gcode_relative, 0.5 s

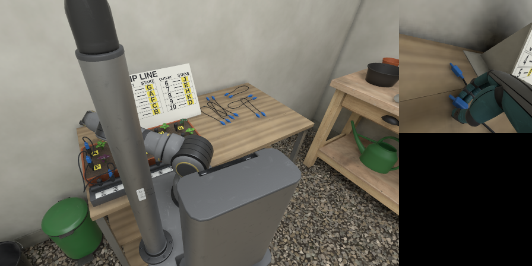R 620 227 844, 13 11 -99, 67 -74 0, 20, tips 13 23 104, 18 56 105, 4 56 105. Base. Camera -334 156 1544, 71 -32 -63, -40 -91 0

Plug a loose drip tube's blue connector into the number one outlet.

G91 G1 X0.0 Y0.0 Z0.0 A0.0 B0.0 C0.0 S7.3
M100 (thumb) 0.0 7.0 -0.2
M100 (index) 0.0 -7.4 -0.1
M100 (middle) 0.0 -7.0 0.0
